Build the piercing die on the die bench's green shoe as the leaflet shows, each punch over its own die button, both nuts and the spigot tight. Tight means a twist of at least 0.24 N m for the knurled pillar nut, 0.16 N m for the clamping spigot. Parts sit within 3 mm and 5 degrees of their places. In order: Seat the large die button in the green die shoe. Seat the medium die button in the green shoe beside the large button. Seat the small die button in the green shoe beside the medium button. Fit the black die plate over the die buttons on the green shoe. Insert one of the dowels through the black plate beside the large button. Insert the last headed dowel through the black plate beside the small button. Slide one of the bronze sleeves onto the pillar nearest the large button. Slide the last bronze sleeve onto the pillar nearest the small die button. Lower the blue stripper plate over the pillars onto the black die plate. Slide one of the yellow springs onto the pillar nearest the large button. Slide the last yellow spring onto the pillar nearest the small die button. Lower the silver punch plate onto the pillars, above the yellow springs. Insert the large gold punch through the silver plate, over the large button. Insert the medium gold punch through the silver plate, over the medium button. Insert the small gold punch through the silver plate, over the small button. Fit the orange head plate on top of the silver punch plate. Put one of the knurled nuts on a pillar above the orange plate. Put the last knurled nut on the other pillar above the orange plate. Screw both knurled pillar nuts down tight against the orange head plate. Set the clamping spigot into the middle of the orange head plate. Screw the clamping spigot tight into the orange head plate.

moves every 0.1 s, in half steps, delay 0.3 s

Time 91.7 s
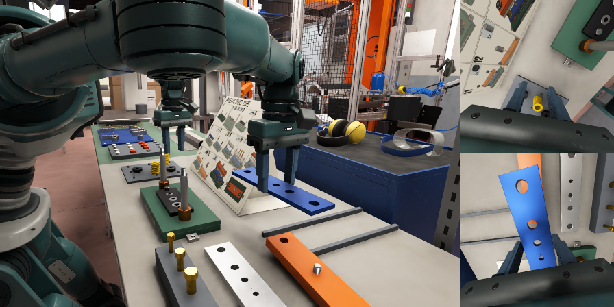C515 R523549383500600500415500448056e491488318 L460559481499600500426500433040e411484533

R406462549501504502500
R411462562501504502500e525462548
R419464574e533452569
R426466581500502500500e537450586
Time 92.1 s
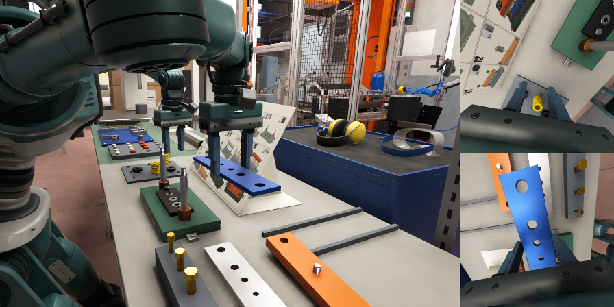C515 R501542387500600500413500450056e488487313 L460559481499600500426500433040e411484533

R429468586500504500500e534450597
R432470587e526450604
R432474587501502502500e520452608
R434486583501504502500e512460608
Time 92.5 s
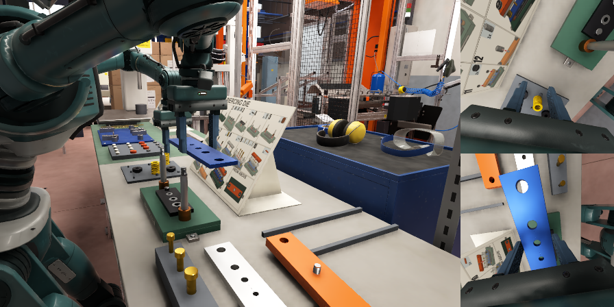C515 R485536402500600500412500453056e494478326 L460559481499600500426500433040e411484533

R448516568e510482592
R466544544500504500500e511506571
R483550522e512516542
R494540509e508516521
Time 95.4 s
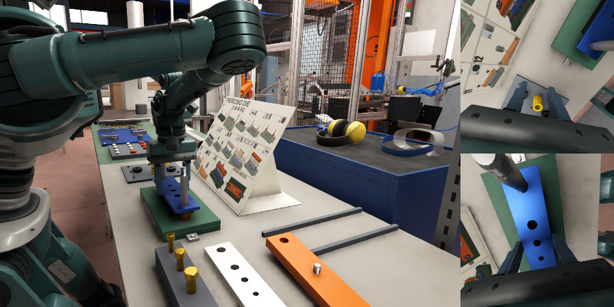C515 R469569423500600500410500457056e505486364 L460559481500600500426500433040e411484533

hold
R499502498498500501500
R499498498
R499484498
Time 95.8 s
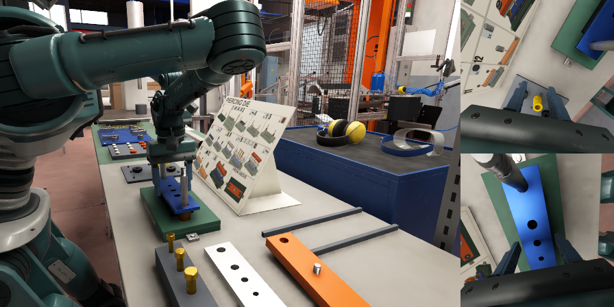C515 R469569424501600500410501457067e505486365 L460559481500600500426500433040e411484533

R503466501502500499500
R515446498
R533434496
R564446493
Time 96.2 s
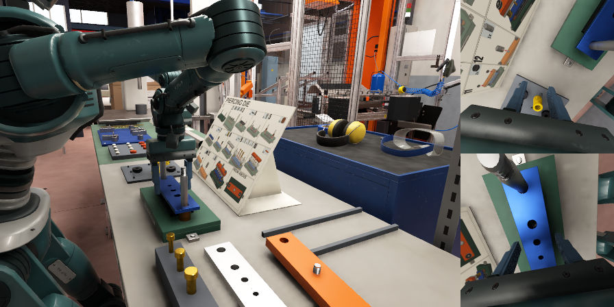C515 R469567423501600499410500457067e505486365 L460559481500600500426500433040e411484533

R589466492e493488448
R603482488e496502451
R607488483e496508455
R605492472e494510457
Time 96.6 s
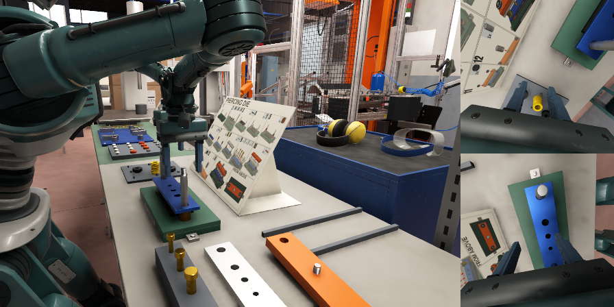C515 R478556422501600500410501457067e503480357 L460559481500600500426500433040e411484533

R602492463500500500500e492506456
R595490453
R592490443
R587490435
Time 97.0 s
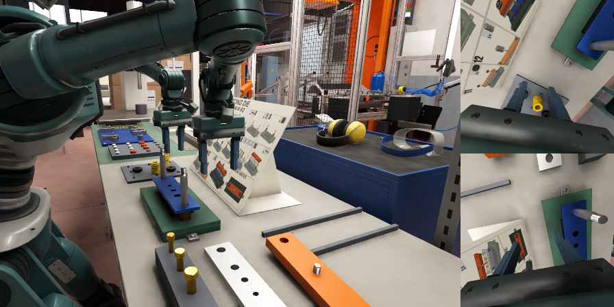C515 R500553418500600500410500457067e502481347 L460559481500600500426500433040e411484533

R579494430
R570504435
R555518447
R533528470
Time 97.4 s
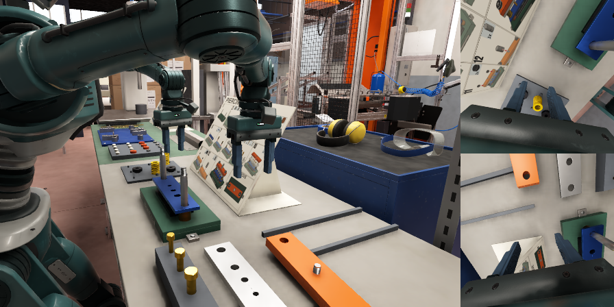C515 R519551406499600500410500457067e500483336 L460559481500600500426500433040e411484533

R516532488
R505520497
hold
R498500501500500500500
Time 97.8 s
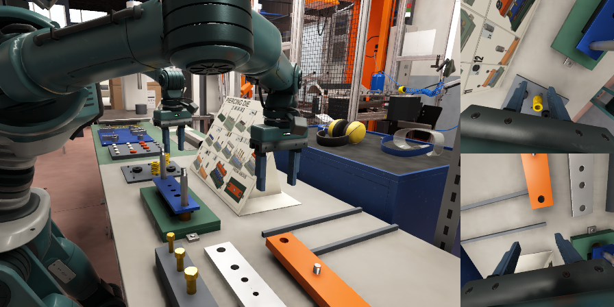C515 R528555397500600500410500457067e498487330 L460559481500600500426500433040e411484533

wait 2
R500500500
B496498500
B487493501
B473485502
B461478502
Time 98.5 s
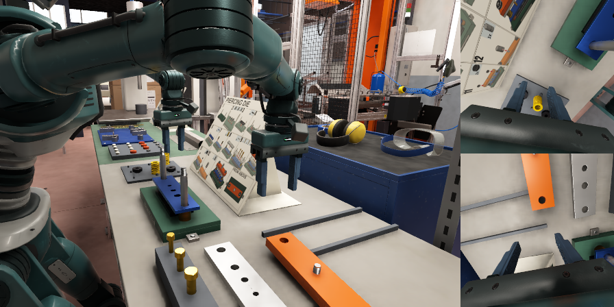C515 R529557397500600500410500457067e498488330 L460559481500600500426500433040e411484533

B452473502
B449471503
B450471503
B456475503
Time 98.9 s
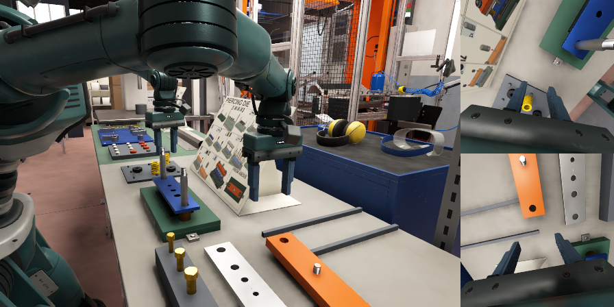C515 R523557388499600500410499456067e492488322 L454559473499600500426500433040e404484524

B466481502
B480489501
hold
hold
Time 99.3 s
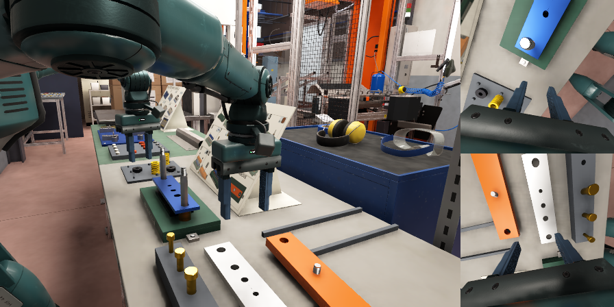C515 R509557369500600500410500455067e480488303 L440559453500600501427500432040e390484505

hold
hold
hold
hold
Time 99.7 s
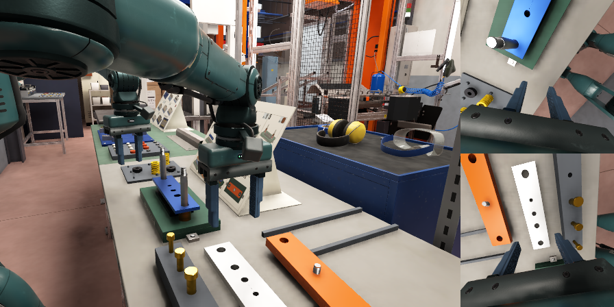C515 R506557365500600500411500455067e476488298 L436559448500600501427500432040e386484500

hold
L501500513500500500503
L503498531
L506498560
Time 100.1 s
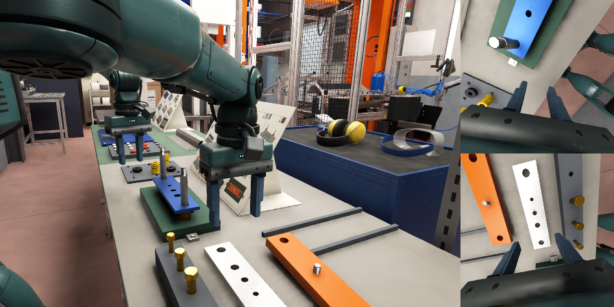C515 R506557365500600500411500455067e477488298 L437559449500600500427500432040e386484500

L509500584
L510500600
L510498604
L510498604500502500500e458504512
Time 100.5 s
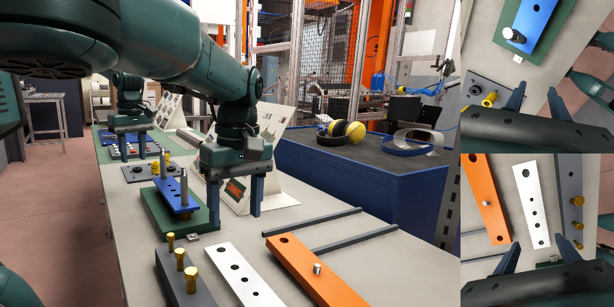C515 R506557365500600500411500455067e477488298 L437558455500600500427500432043e382485502

L510498604e468504508
L510498604e475504506
L510500607e482506504
L511498606
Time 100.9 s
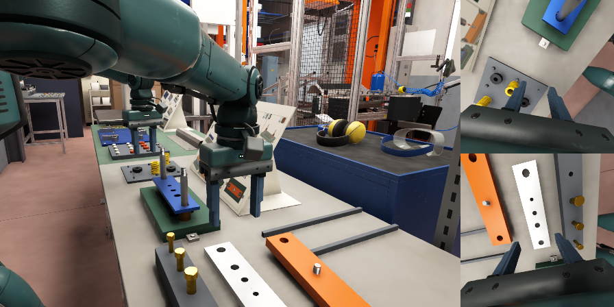C515 R506557365500600500411500455067e477488298 L439558477499600500426499432043e372487506

L510498604
L511498601
L510504600502502499500
L509520579
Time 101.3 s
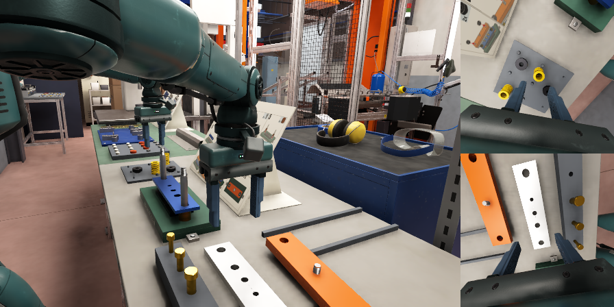C515 R506557365500600500411500455067e477488298 L440558499499600500426499433043e368489507

L506538555
L503542528e518510498
L502536511
L501520502
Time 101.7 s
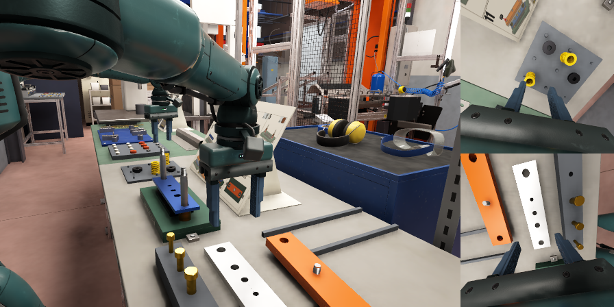C515 R506557365500600500411500455067e477488298 L442559519499600500425499433043e370491507

hold
hold
hold
L502508499
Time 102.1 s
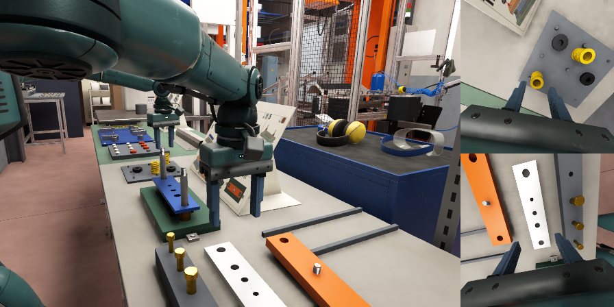C515 R506557365500600500411500455067e477488298 L442567523499600500425499433043e372493506

L502518499
L500532500
L500538500
L500534500
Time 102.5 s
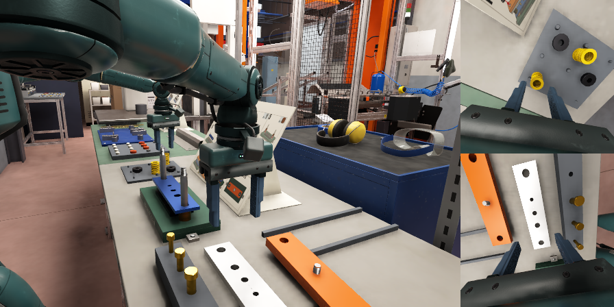C515 R506557365500600500411500455067e477488298 L442568523499600501425500433043e372493506

L500524500
L500512500
hold
hold
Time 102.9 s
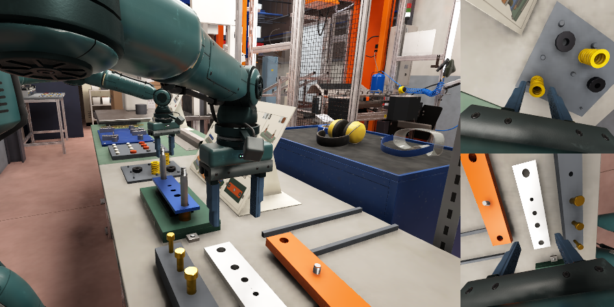C515 R506557365500600500411500455067e477488298 L442575523499600501425500433043e373496506

L500500500500500500472
hold
hold
hold
hold
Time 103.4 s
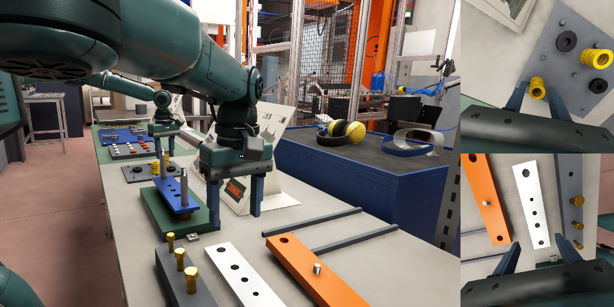C515 R506557365500600500411500455067e477488298 L442576523499600501425500433037e373497506

hold
L500498500
L500484500
L502466496
L510452482
L520448460
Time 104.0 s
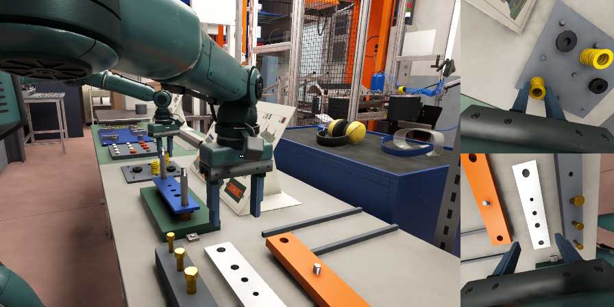C515 R506557365500600500411500455067e477488298 L442576523499600501425500433028e373497506

L534452434e525470491
L545462413
L549468404
L549468401
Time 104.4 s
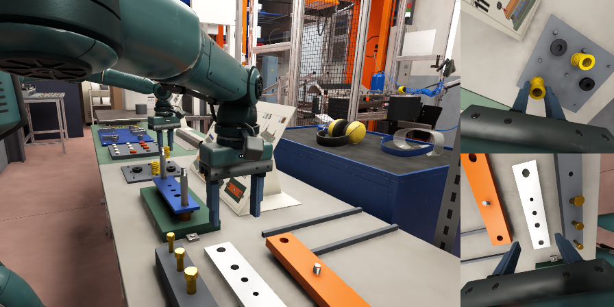C515 R506557365500600500411500455067e477488298 L444567519499600501426500433028e373494506

L549466401
L547466405e556478472
L545466402e554474469
L542468401e556478465
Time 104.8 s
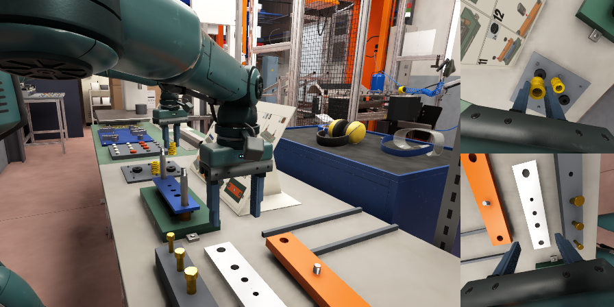C515 R506557365500600500411500455067e477488298 L455560500499600501425500433028e382489503

L540468398e558482461
L537466397e555480459
L532466396e553480456
L529466395e552480451
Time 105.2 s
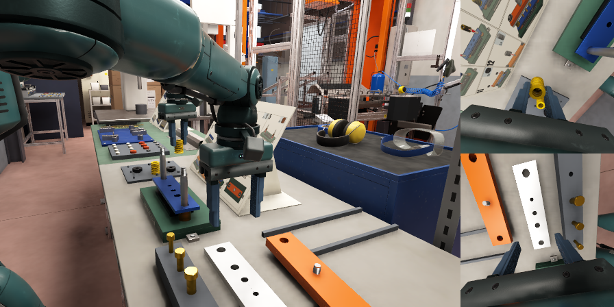C515 R506557365500600500411500455067e477488298 L464553479499600501426500433028e393485497

L525468395e548478449
L522466395
L516468393
L515468392
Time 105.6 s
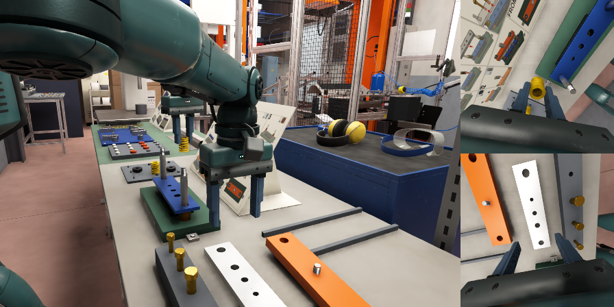C515 R506557365500600500411500455067e477488298 L472546458500600501426500433028e404481487

L514468390
L514468393e538480429
L512468394500500500500e535478424
L511472397e532482422
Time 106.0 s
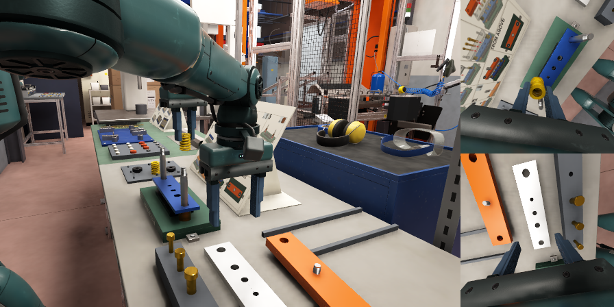C515 R506557365500600500411500455067e477488298 L476539435500600501426500433028e414477476

L508492415
L507518439
L503534467
L502536487
